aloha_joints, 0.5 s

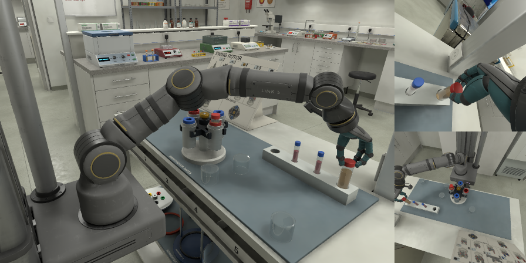R joints 3 55 -65 59 65 57 -30, 579 -323 116, 0 0 -100, 86 -50 0, 22, tips 13 21 104, 18 56 105, 3 56 105. Torso joints 501. Base. Camera -66 -589 462, 51 75 -42, 83 -56 1
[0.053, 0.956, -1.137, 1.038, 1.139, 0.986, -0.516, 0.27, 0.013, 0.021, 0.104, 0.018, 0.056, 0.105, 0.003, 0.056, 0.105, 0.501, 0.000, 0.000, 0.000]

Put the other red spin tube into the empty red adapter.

[-0.046, 0.829, -1.282, 0.974, 1.052, 1.179, -0.410, 0.08, 0.014, 0.033, 0.101, 0.017, 0.047, 0.103, 0.004, 0.052, 0.104, 0.501, 0.000, 0.000, 0.000]
